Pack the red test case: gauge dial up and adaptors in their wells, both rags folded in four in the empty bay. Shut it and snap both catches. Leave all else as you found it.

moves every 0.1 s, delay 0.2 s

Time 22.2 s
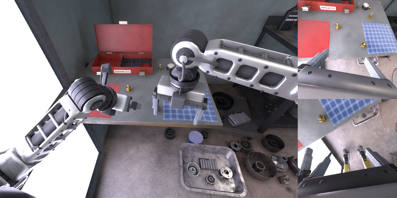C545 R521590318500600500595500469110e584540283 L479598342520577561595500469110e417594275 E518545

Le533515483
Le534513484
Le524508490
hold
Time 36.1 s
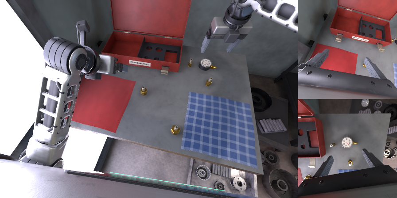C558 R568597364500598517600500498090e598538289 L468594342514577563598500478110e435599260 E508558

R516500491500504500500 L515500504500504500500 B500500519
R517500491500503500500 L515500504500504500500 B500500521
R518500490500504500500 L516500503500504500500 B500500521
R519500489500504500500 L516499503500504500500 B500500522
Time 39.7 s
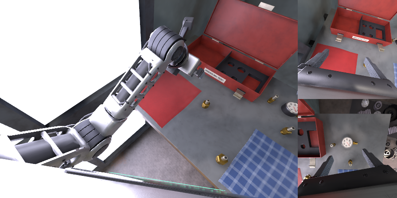C558 R632597307510598515584500446090e631530227 L536594341544577546572500431110e465591277 E508558

R504500494 L506500498 B500500504
R503500495500501500500 L504500499500501499500 B500500503
R502501496 L503500499
R502501497500501500500 L502500499500501500500
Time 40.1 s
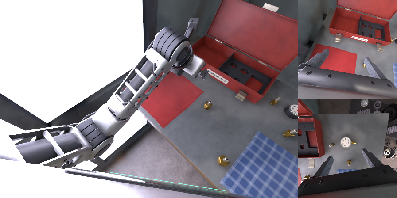C558 R634597304510598515583500444090e631530225 L539594340546577545570500429110e466591277 E508558

R502500498 L503500499
R501500498
hold
hold
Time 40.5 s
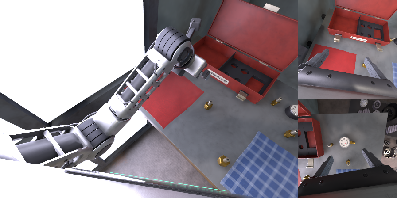C558 R635597302510598514582500443090e631529223 L540594339547576545569500428110e467591277 E508558

hold
E490499
E465497
E432495
E403493
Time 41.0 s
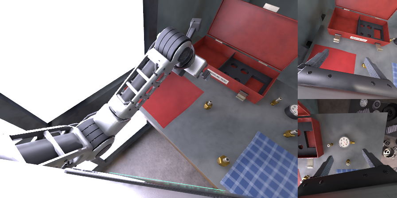C558 R634597303510598515583500444090e631529224 L539594340546576545570500429110e466591277 E508558

E386492
E387492
E405493
E438495
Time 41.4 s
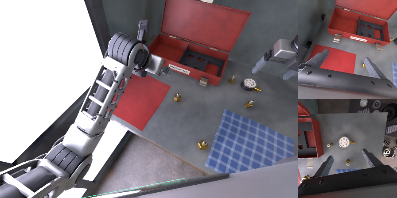C556 R593597352503598517599500483090e623530278 L491595345523576560593500464110e451592258 E483556

hold
hold
hold
hold
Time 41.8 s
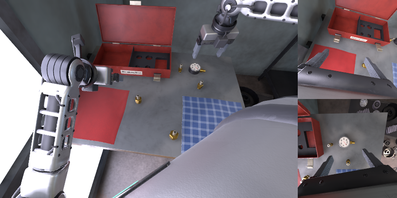C555 R558598372498598518599500510090e606530309 L461595338506576564600500490110e446592243 E467555

hold
hold
R498508504498495499484
R496516508495490499500
R495519509494488499500
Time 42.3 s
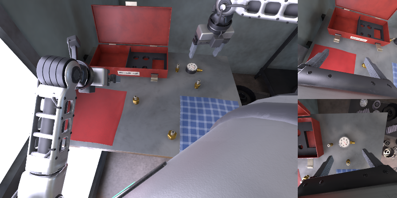C555 R557598372498598517599500512089e605530310 L460595338506576564600500491110e446592243 E467555

R496518510495488498500
R496519510495488498500
R496520510495489498500
R496519511495489499500
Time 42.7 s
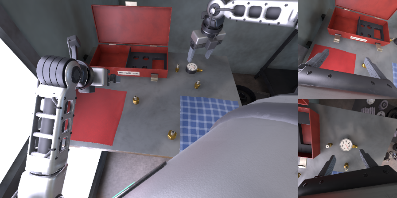C555 R555606377498600508595499530074e600533316 L460595338506576564600500491110e446592243 E467555

R497516511495489499500
R498509507497493499500
R499503502
hold
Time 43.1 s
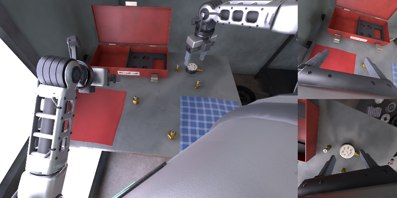C555 R553614381499600500589500545074e592538323 L460595338506576564600500491110e446592243 E467555

hold
R501509500
R501519501
R500523501
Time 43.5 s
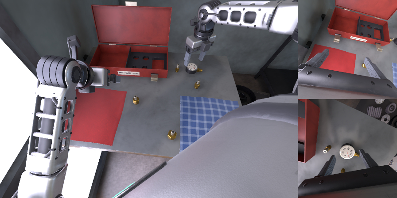C555 R553615381500600500589500546074e591538323 L460595338506576564600500491110e446592243 E467555

R500521500
R499513499
hold
hold
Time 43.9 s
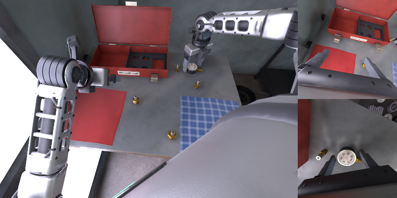C555 R553624381500600500589500546074e588542324 L460595338506576564600500491110e446592243 E467555

hold
R501499501500500500494
hold
R500500500500500500494
hold
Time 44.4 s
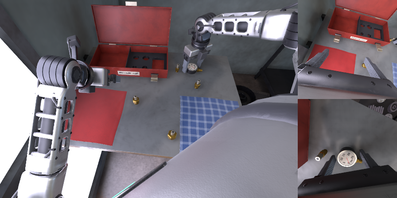C555 R553624381500600500589500546068e588542324 L460595338506576564600500491110e446592243 E467555

R500500500500500500494
R500500500
R500500500500500500494
hold
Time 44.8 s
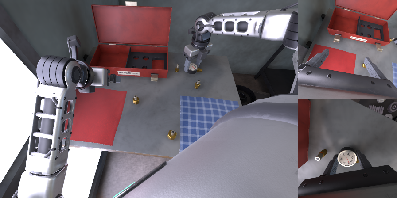C555 R553624381500600500589500546055e588542324 L460595338506576564600500491110e446592243 E467555

R500500500500500500494
hold
R500500500500500500494
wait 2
R499492500
R499484500
R500480500500501499500
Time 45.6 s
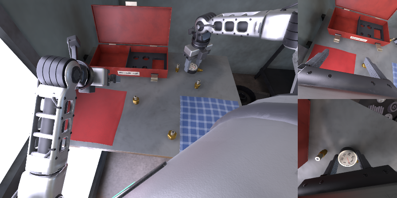C555 R553624381500600500589500546052e588542324 L460595338506576564600500491110e446592243 E467555

R500481500
R499481500
R498481499500501500500
R494483501500505500500
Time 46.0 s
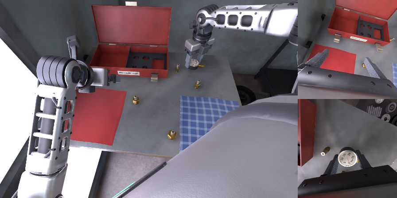C555 R553617381501600500589499545052e590539324 L460595338506576564600500491110e446592243 E467555

R491486503500510500500
R489487503500512500500
R488488503500512500500
R487493503500514500500
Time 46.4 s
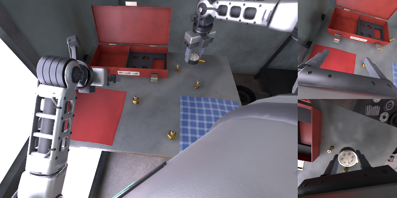C555 R551609382501600500593499537052e590538324 L460595338506576564600500491110e446592243 E467555

R486498503500516500500
R485499504500516500500
R486499504501516500500
R486500504501515500500
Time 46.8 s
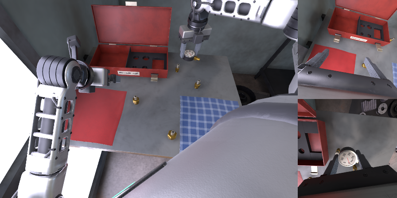C555 R545606383501600500599499517052e587538326 L460595338506576564600500491110e446592243 E467555

R486500504500515500500e489499506
R486499504500516500500e489498506
R485499503500516501500
R486499503500516500500
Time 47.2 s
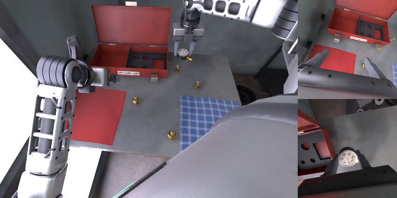C555 R538606385501600500599499489052e581539330 L460595338506576564600500491110e446592243 E467555

R485499504500516500500
R485500504500516500500
R486500504500516500500
R486499504501515500500
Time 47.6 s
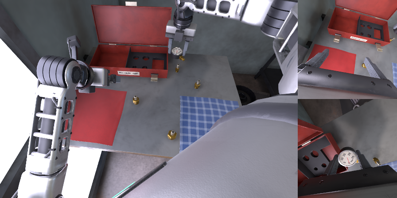C555 R532606387501600500595499468052e577539331 L460595338506576564600500491110e446592243 E467555

R486499504501515500500
R486499504500516500500
R485500504500516501500
R484502504500515500500
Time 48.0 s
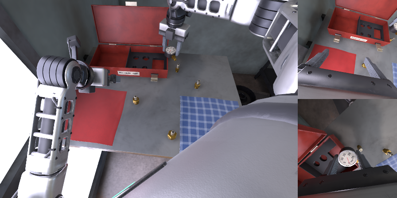C555 R525606389501600500582499443052e570540334 L460595338506576564600500491110e446592243 E467555

R484504504500515500500
R483504504501514500500
R484505503501513500500
R490503502500508500500
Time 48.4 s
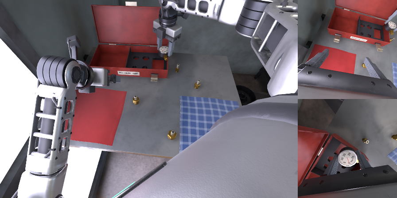C555 R518607391501600500566500425052e563542336 L460595338506576564600500491110e446592243 E467555

hold
hold
hold
hold
